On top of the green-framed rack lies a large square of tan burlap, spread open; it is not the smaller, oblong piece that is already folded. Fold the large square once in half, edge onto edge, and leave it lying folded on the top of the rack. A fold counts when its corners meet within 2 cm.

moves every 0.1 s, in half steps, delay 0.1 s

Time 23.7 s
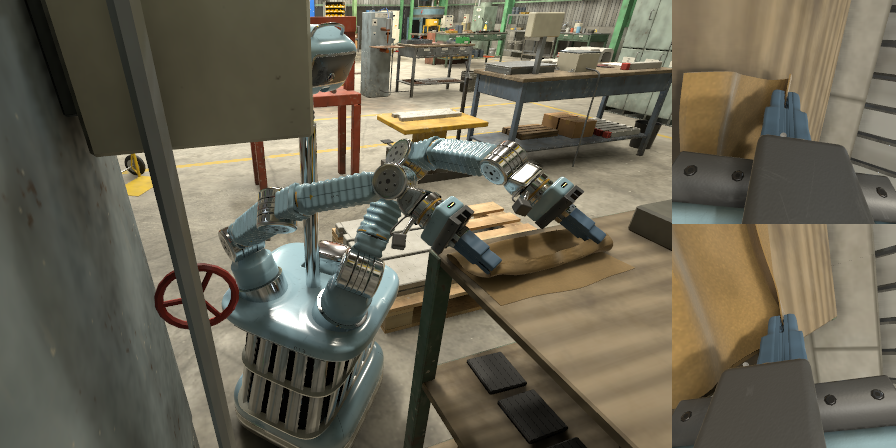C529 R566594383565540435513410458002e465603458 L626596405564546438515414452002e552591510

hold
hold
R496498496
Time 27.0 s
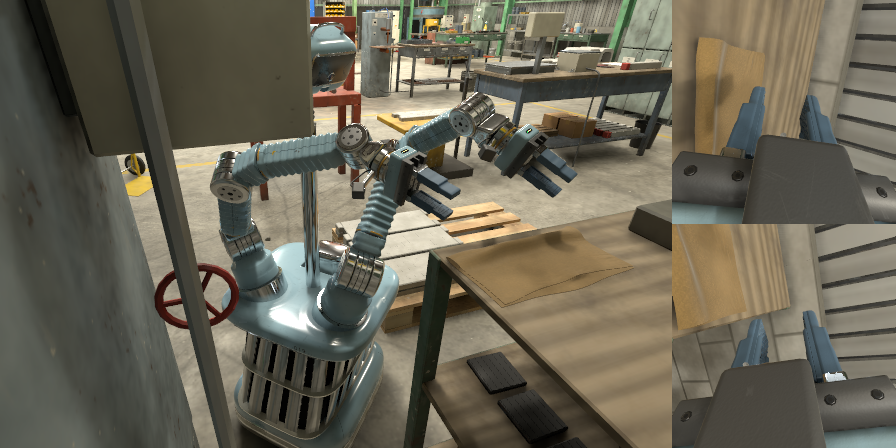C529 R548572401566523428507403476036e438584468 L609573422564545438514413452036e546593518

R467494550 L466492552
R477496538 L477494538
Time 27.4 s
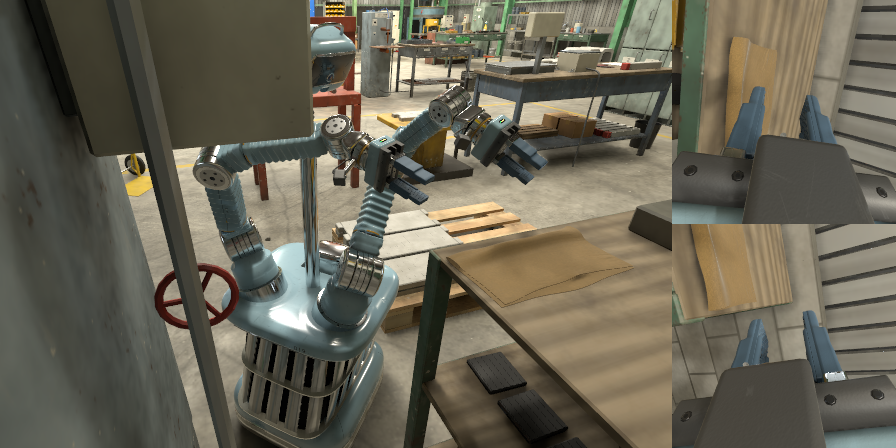C529 R541571412566523428507403476036e428579476 L602572433564545438514413453036e541598525

hold
hold
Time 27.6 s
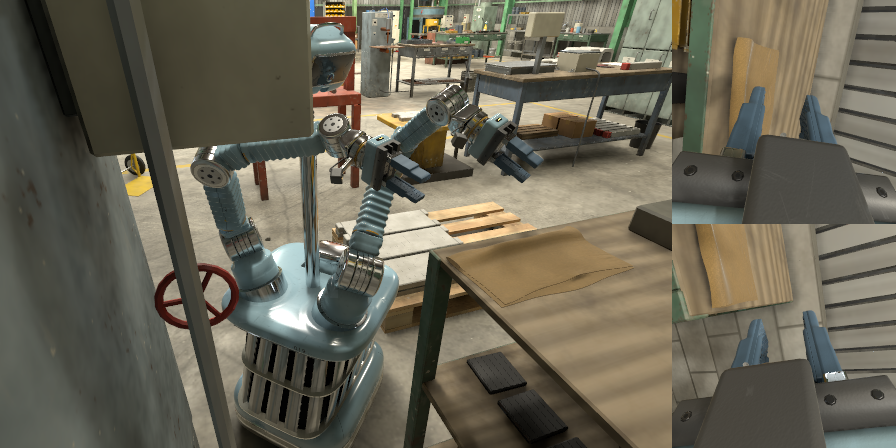C529 R540571413566523428508403476036e427579476 L601572434564545438514413452036e541598526

hold
hold
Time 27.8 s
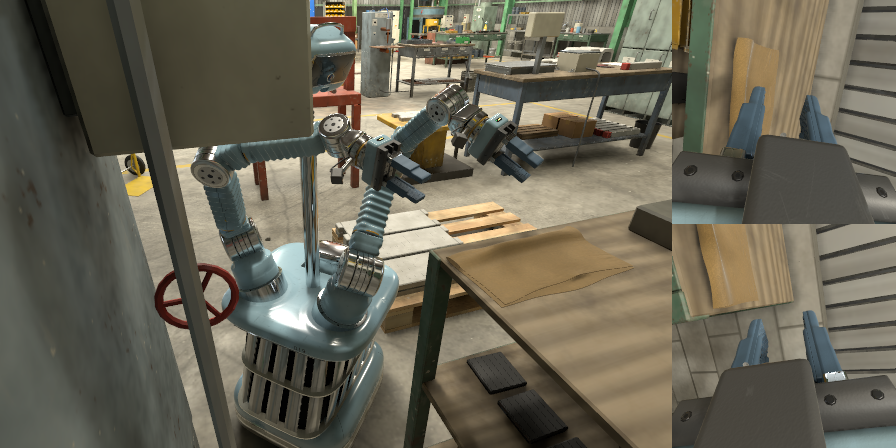C529 R540571413566523429508403475036e427579476 L601572434564545438515413452036e541598526

hold
hold
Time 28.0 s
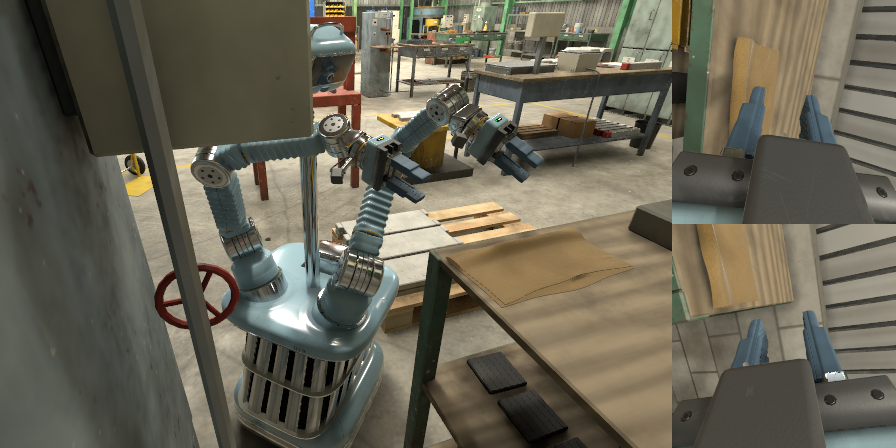C529 R540571413566523429508403475036e427579476 L601572434564545438515413452036e541598526

hold
hold
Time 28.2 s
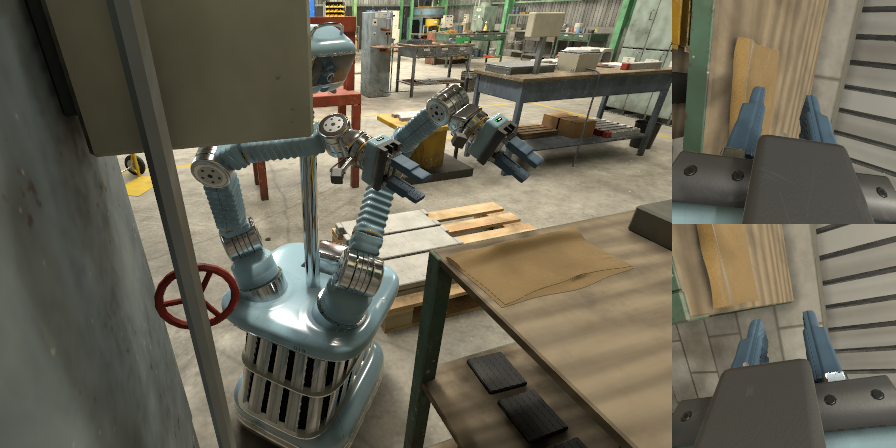C529 R540571413566523429508403475036e427579476 L601572434564545438515413452036e541598526

hold
hold
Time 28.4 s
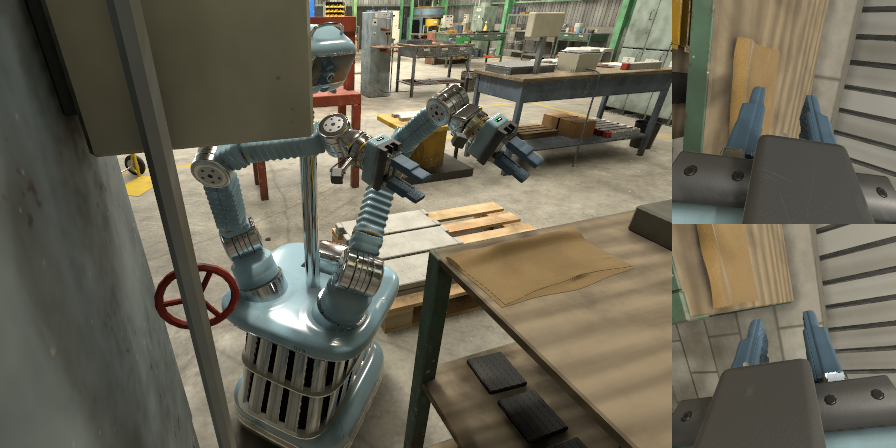C529 R540571413566523429508403475036e427579476 L601572434564545438515413452036e541598526

done
